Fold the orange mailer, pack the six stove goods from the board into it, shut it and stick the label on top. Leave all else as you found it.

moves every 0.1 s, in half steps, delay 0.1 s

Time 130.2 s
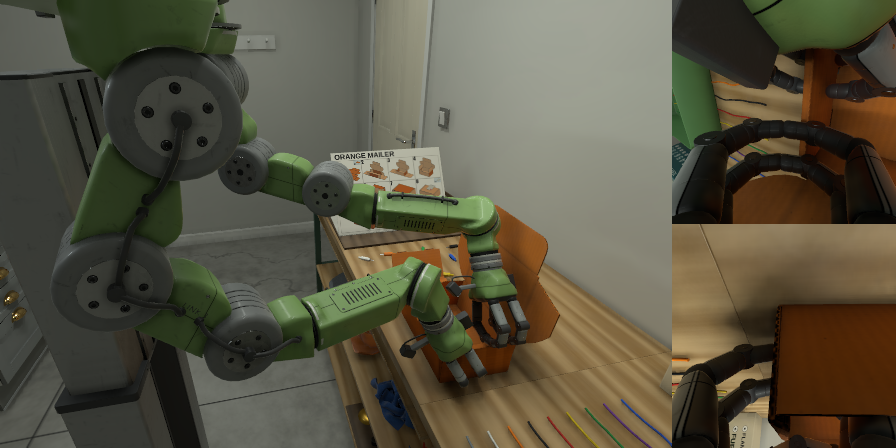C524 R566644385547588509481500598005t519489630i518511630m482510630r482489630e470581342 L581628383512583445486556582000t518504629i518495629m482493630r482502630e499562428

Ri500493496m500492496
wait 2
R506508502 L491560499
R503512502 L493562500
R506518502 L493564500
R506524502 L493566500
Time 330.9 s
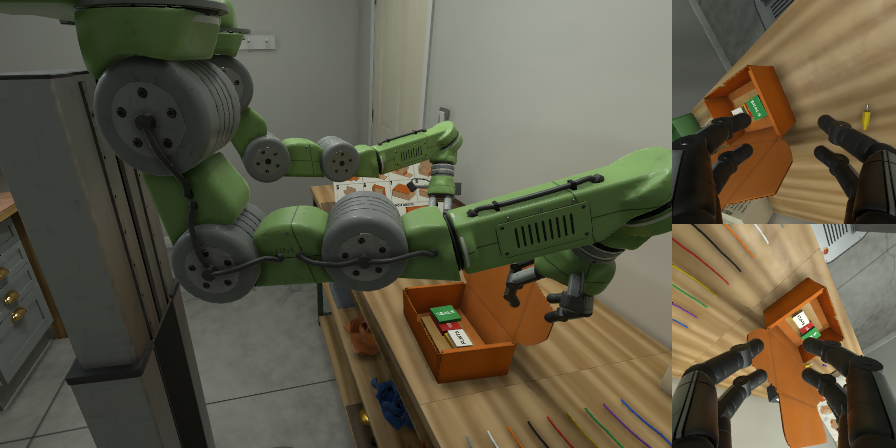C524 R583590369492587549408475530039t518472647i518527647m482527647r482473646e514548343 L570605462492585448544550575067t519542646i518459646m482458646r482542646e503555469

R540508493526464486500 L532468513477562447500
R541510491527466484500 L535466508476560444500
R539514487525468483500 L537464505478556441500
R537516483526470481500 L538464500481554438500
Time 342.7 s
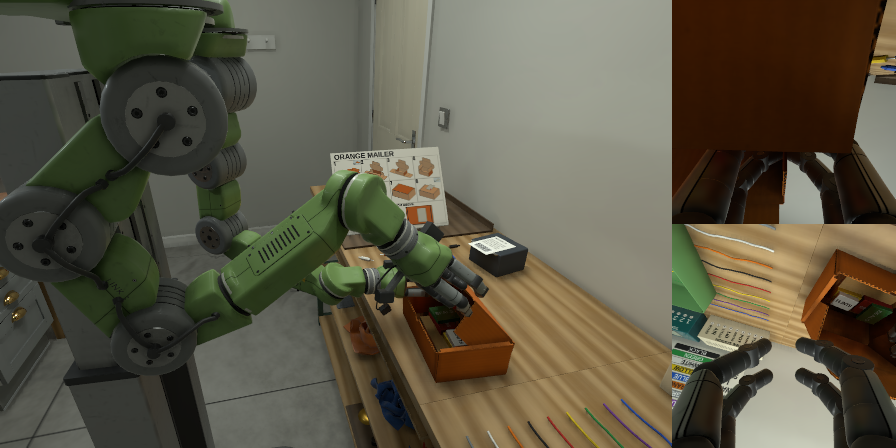C524 R554585372565575510452530582023t518480646i518520647m482520647r482480646e451577345 L561621435597508522478507597000t519506646i518495646m482495646r482507646e432596451

R534460581447432523500
R539486599451430514500
R539500610453428510500
R534504614456428510500 Lt500466475m500544462r500459469
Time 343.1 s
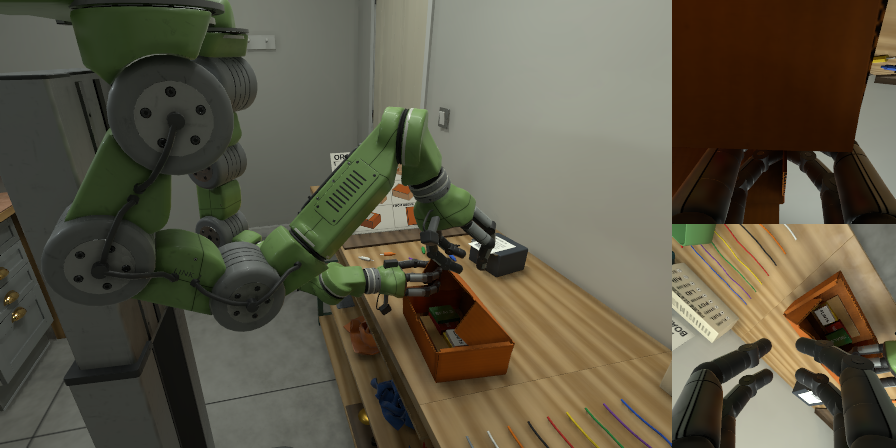C524 R561580391549587508417544535023t518480646i518520647m482520647r482480646e474569356 L561621435597508522478507597000t519506646i518495646m482495646r482507646e431596451

R525508609460430507500
R511514590466442504500
R482522550482466503500
R464528515
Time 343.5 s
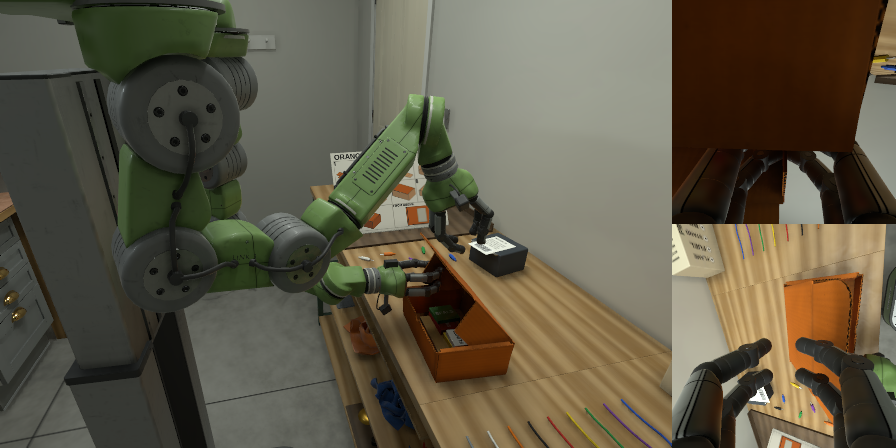C524 R563583409542591505410542489023t518480646i518520647m482520647r482480646e484565366 L561621435597508522478507597000t519506646i518495646m482495646r482507646e431596451

R471518498
R488506497
hold
hold
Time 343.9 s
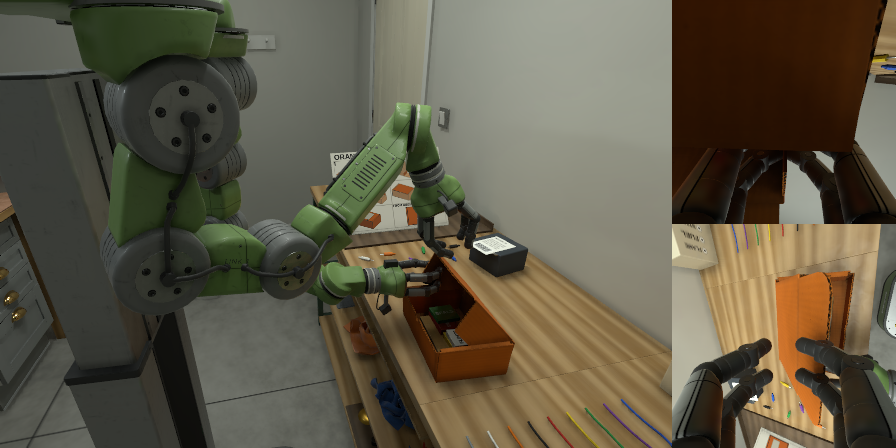C524 R560585409542590506410543489023t518480646i518520647m482520647r482480646e481567365 L561621435597508522478507597000t519506646i518495646m482495646r482507646e432596451

hold
R491512496499500497500t500498500i500502500m500502500r500499500
R483526494500500493500t500493500i500508500m500507500r500493500
R474538493501500491500t500487500i500516500m500513500r500488500
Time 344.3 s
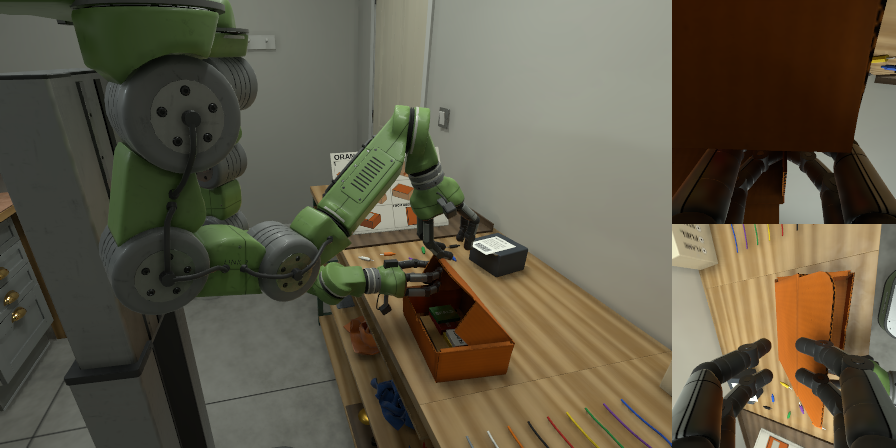C524 R559588409544590506411544488027t518478646i518521646m482521647r482478646e478569364 L561621435597508522478507597000t519506646i518495646m482495646r482507646e431596451

R474542493502500489500t500488500i500519499m500517499r500487500
R477548495500500488500t500492500i500519499m500516499
R483552496501500491500i500515499m500513499
R494552498500500493500i500513500m500510500 Lm500544463r500460470
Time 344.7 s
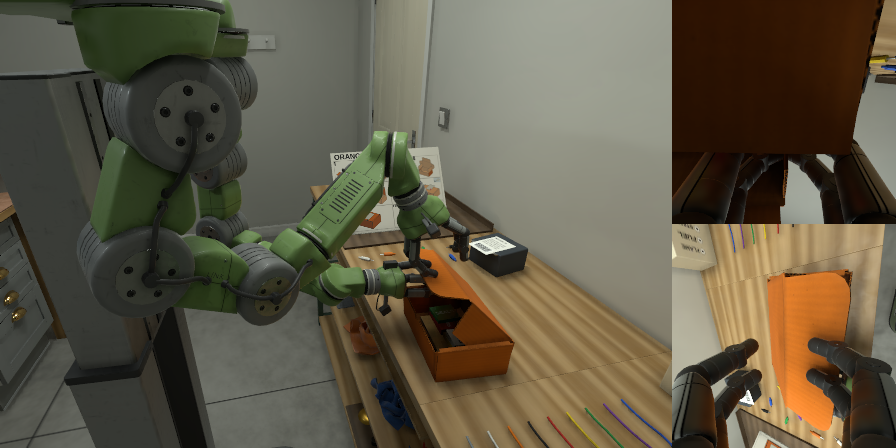C524 R555597408550586506415551489052t518466646i518534645m482534645r482466646e471576359 L561621435597507522478507597000t519506646i518495646m482495645r482507646e431596451

R503548499500498493500m500509501
R504530500i500508501
R500514500501500498500i500504501m500504501
Ri500500502m500503502
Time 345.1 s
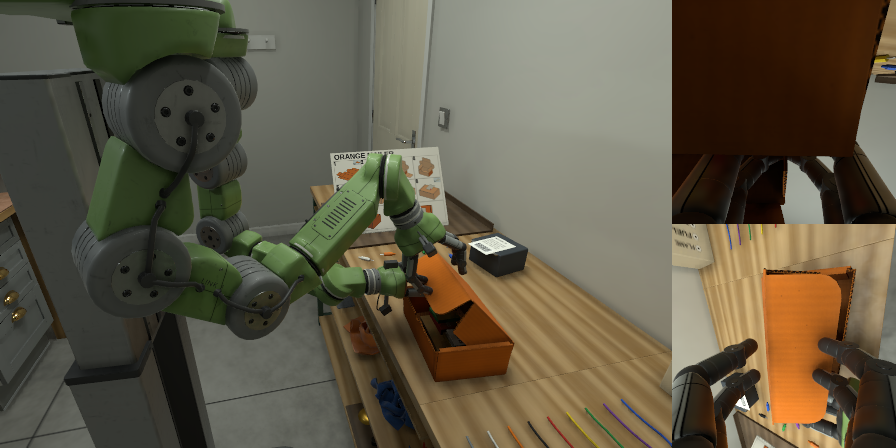C524 R556602408553585507416553489060t518466646i518542645m482539645r482466646e469578357 L561621435597507522478507597000t519506646i518495646m482495645r482507646e432596451

Ri500498502m500501502
Ri500497502
R502510501i500496501m500500501
R504514500i500496501m500500501
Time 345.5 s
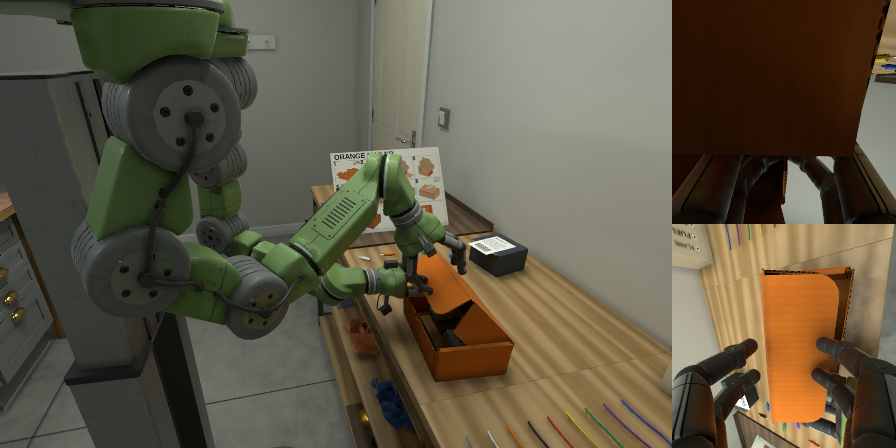C524 R556603408552585507416553489058t518466646i518540647m482537647r482466646e469578357 L561621435597507522478507597000t519506646i518495646m482495645r482507646e432596451

R498498499500500500500i500495501m500500501 L498498499500500500500
R496498500i500495501m500500501 L498498499
hold
Ri500496500
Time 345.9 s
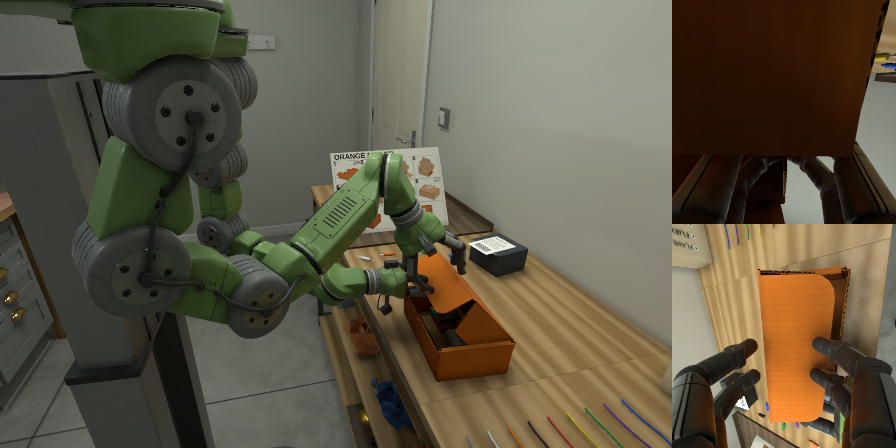C524 R555603408552585507415552489054t518466646i518536647m482536647r482466646e469578357 L561621435597507522477507597000t519506646i518495646m482495645r482507646e432596451

hold
Ri500496499m500500499
hold
hold
R501504498499500497500m500499500
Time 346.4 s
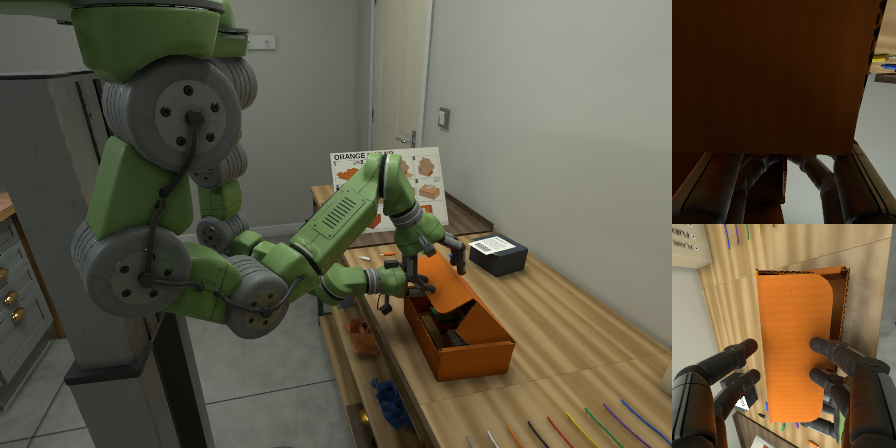C524 R555603408552585507416552489051t518466646i518533647m482535647r482466646e469578357 L561621435597507522478507597000t519506646i518495646m482495645r482507646e432596451

R504508498500500496500i500499500
R506512499
R507516500
R509520501i500501500
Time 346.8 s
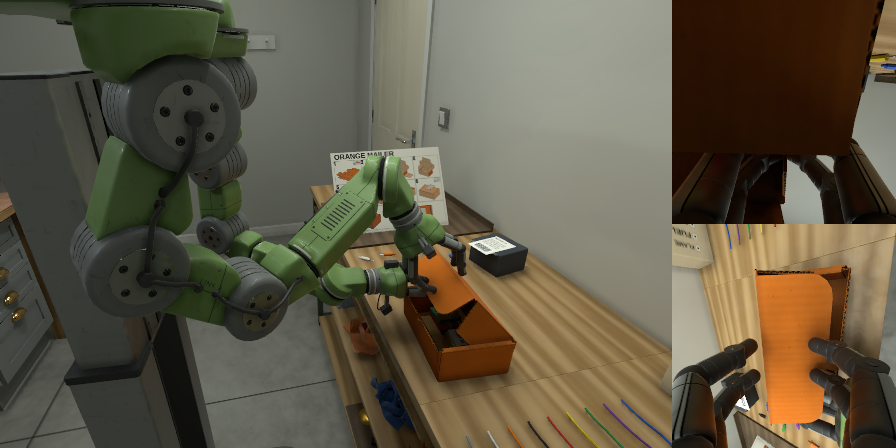C524 R556603408553584507416553489050t518466646i518532646m482535646r482466646e469579357 L561621435597507522477506597000t519506646i518495646m482495645r482507646e432596451

R511522502m500499501 Li500546459
R511522502i500503501m500499502
Ri500504501
Ri500505502m500499503 Lt500467477i500545462r500456464
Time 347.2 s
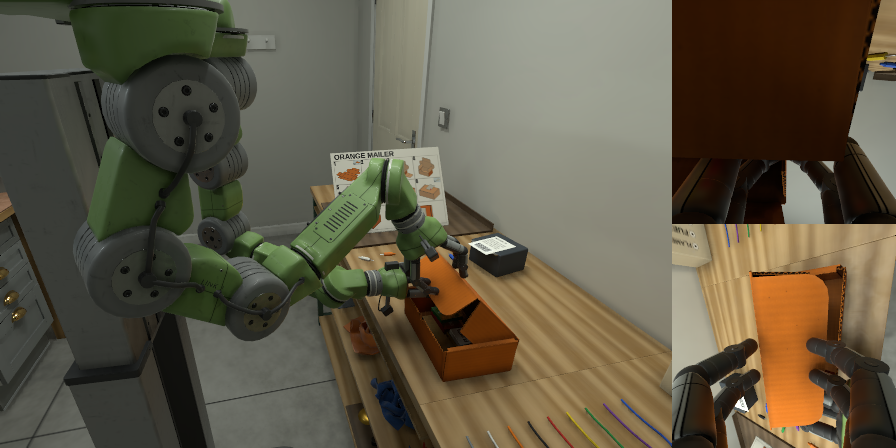C524 R557605408552585508416553488049t518466646i518531645m482535645r482466646e469579357 L562621435597505524476505597000t519506646i518495646m482496645r482508646e433596450

Ri500506502
R504516500500504496500i500507502m500499503
R503510499
R500504500i500507502
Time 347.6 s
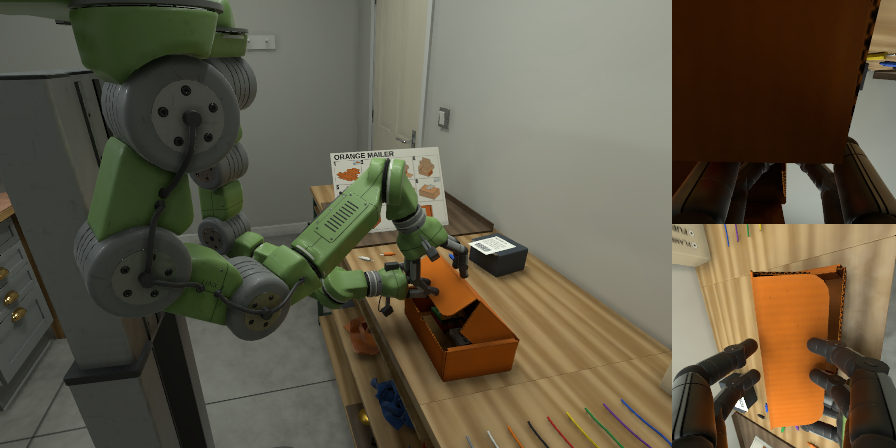C524 R557604408552585508416553489050t518466646i518532646m482535646r482466646e469579357 L561621435597505524476505597000t519506646i518495646m482496645r482508646e433596450

R498498499i500506501m500499503
R496492500
R496494500i500501500m500499502
Ri500498499
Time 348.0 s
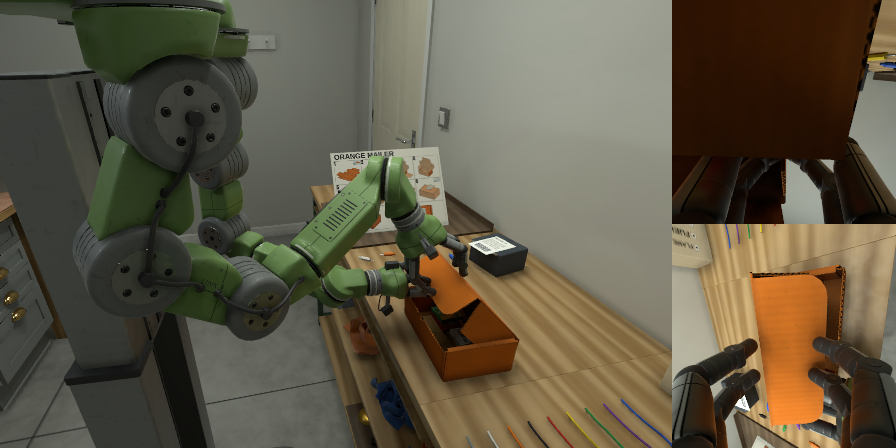C524 R556603408553585507416553489056t518466646i518538648m482534648r482466646e469578357 L561621435597506523477506597000t519506646i518495646m482495645r482507646e432596451

R498500499i500497499m500499500
Ri500497499m500500499
Lt499470480i500542467m500540468r500460469
Lt500485492i500522488m500521488r500479489
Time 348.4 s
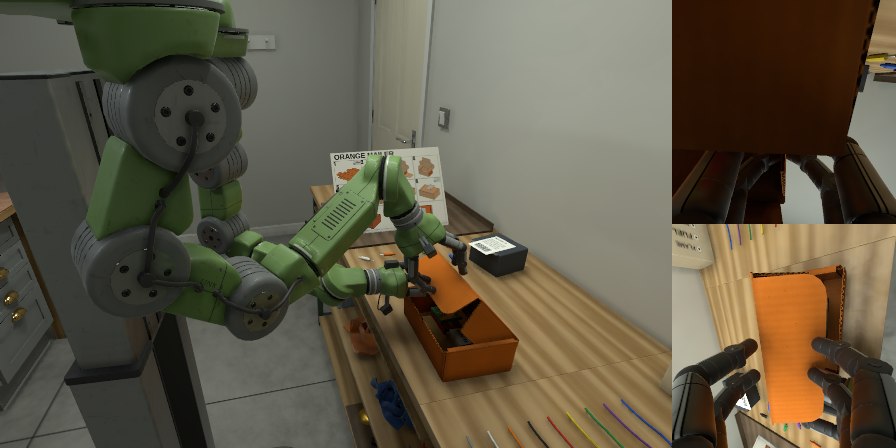C524 R556603408553584507416554489053t518466646i518536647m482534648r482466646e469579357 L561621435597507523477506597000t519506646i518495646m482495645r482507646e432596451

Ri500499500m500500499 Lt500501500i500501500m500501500r500500501
Li500499500m500499500r500501500
Lt500501500i500499500m500499500r500501500
Rm500501500 Lt500501499i500498499m500499499r500501499
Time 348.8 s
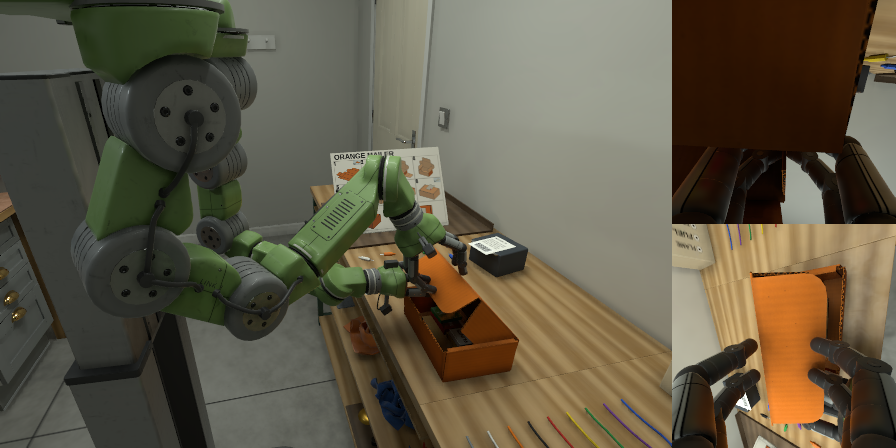C524 R556603408554584507416554489053t518466646i518535647m482534646r482466646e469579357 L561621435597507522477507597001t519510647i518493647m482493646r482510647e432596451

Lt500502499i500497499m500497499r500502499
Lt500509499i500489499m500488499r500509499
Lt500510500i500490501m500489501r500510500
Lt500509500i500492501r500508500
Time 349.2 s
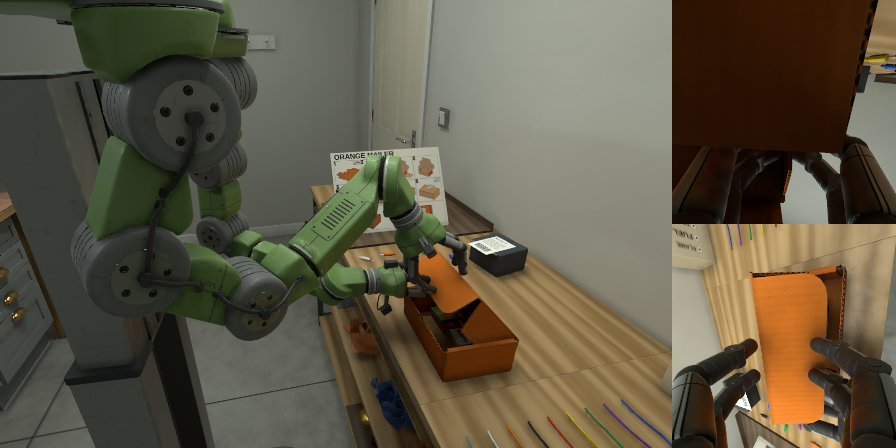C524 R556603408554584507416554489052t518466646i518535647m482534646r482466646e469579357 L561621435597507522478507597017t519518646i518485646m482485646r482517646e432596451

Lr500502501
Lt500499500r500499500
Lt500497500
hold
Rm500502501
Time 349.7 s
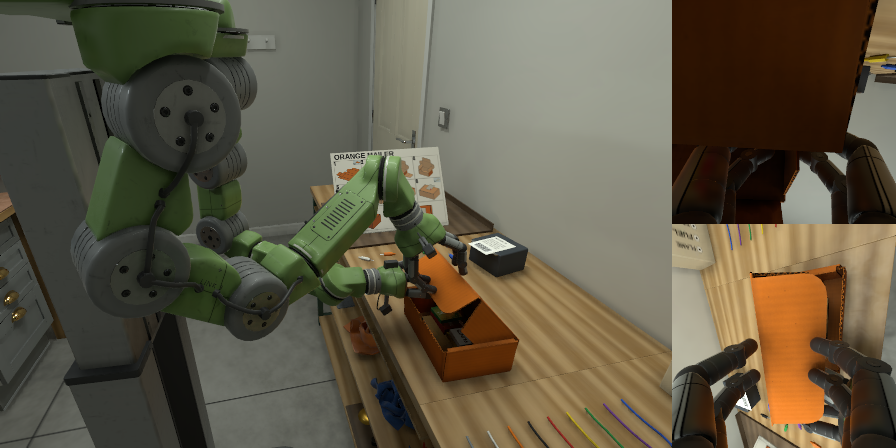C524 R556603408554584507416554490052t518466646i518535647m482534646r482466646e469579357 L561621435597507522478507597022t519520646i518482647m482482647r482519646e432596451

hold
hold
hold
L501500498
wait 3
L469496492
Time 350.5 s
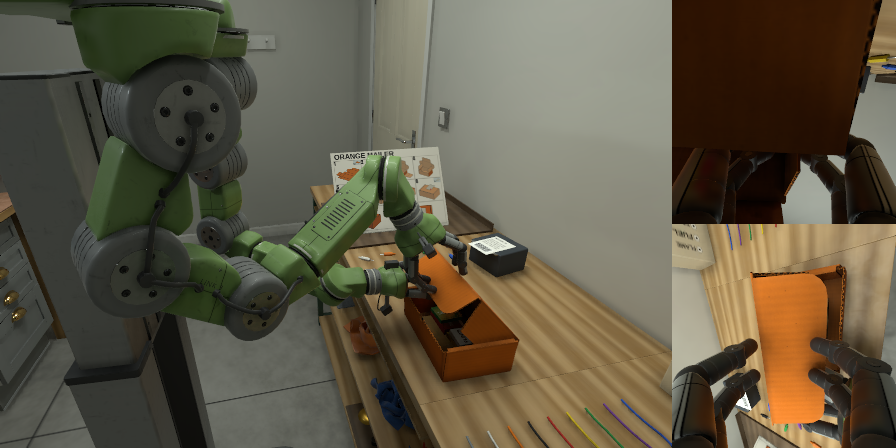C524 R556603408554584507416554490052t518466646i518535647m482534647r482466646e469579357 L561621435597507522478507597021t519519646i518482647m482482647r482519646e432596451

Rm500502500 L441494488
L428490494498500506500t500499500
L433486512499498516500m500499500
L451476542499496531500
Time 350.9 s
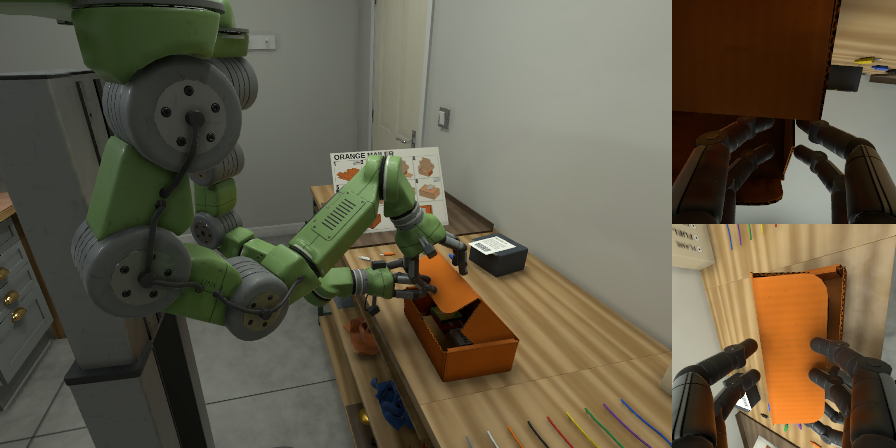C524 R556603408553584507416554490052t518466646i518535647m482534646r482466646e469579357 L550620434597511522477506597021t519519646i518482647m482482647r482519646e423594458

L470466569496494543500
L493462569495494549500
Rm500503501 L519466555491498551500
R501502498m500503501 L540472542491502551500
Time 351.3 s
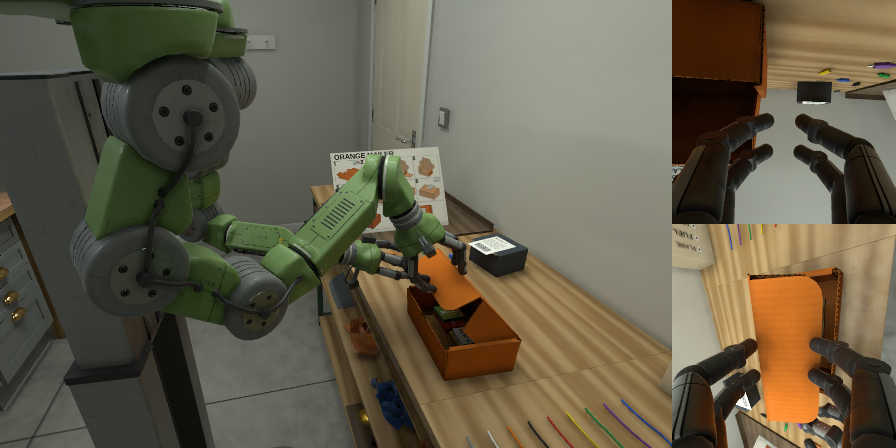C524 R556603408554584507416554490052t518466646i518534646m482534646r482466646e469579357 L545614447588539525472501596021t519518646i518482647m482481647r482519646e418591453

L558472535488506556500
L578472534484510566500m500501500
L593468533481512571500
L597468534481512574500
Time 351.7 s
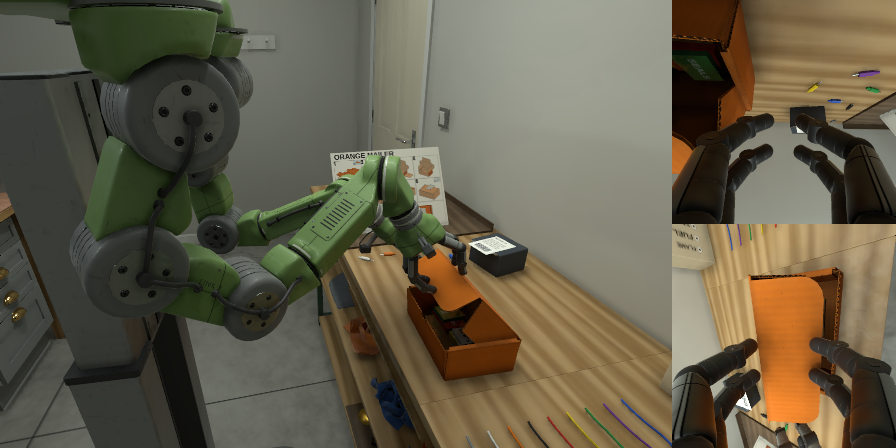C524 R556603408554584507417554490052t518466646i518534646m482535647r482466646e469579357 L558610455566574516477499597021t519518646i518482647m482481647r482519646e452592446

L579472529486508562500
L540480519493504533500
L507492504
Rm500499500 L492496497
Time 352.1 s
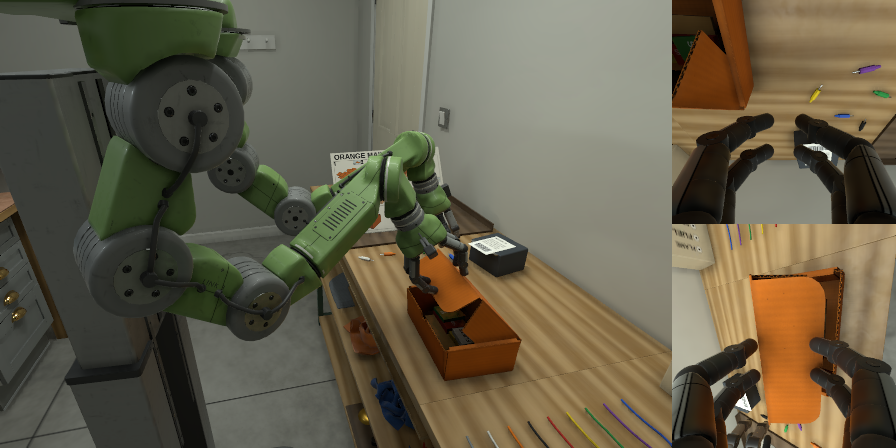C524 R557603408553584507416554489052t518466646i518534646m482537647r482466646e468579357 L571607459537593506483500598021t519518646i518482647m482482647r482519646e478583449

hold
hold
hold
Rm500501500
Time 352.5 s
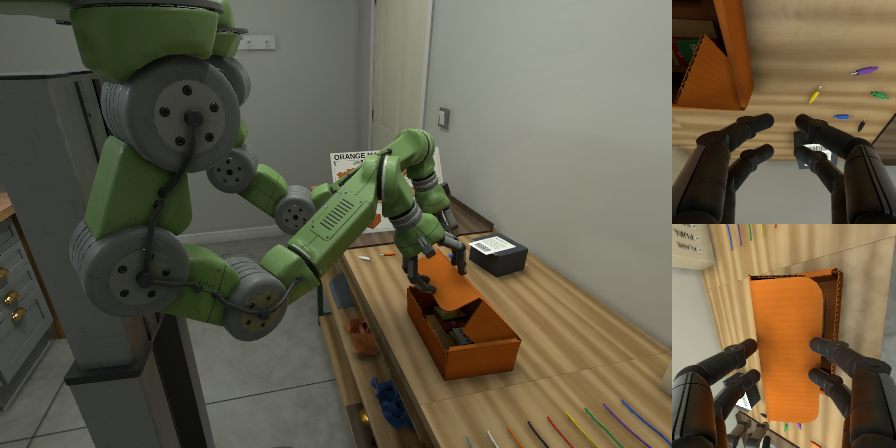C524 R556603408554584507417554490052t518466646i518534646m482534647r482466646e468579357 L570606459538592507482500598021t519518646i518482647m482482647r482519646e478582449

hold
hold
hold
Rm500499500 L538508474485504509500
